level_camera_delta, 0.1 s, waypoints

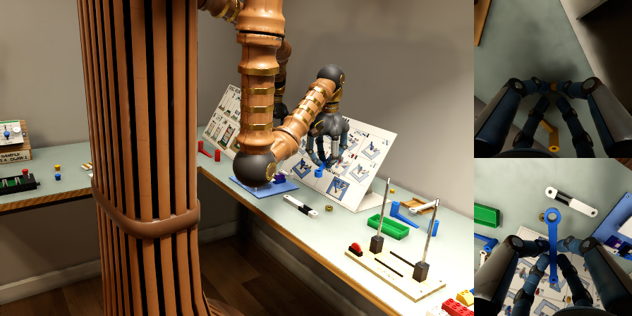R 315 479 1254, 8 99 10, -21 -8 97, 20, tips 0 -20 178, 20 1 179, 1 20 179, -19 -1 178. L 202 608 1891, 0 100 0, -77 0 -63, 24, tips 0 22 179, 22 0 179, 0 -22 179, -22 0 179. Base. Camera 652, 1 36 93, 100 -4 0

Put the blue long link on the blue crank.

R440513566498488504485t500505498i492494496m495492496r507505497 L500501501500500500501t500500500i500500500m500500500r500500500 B500500500
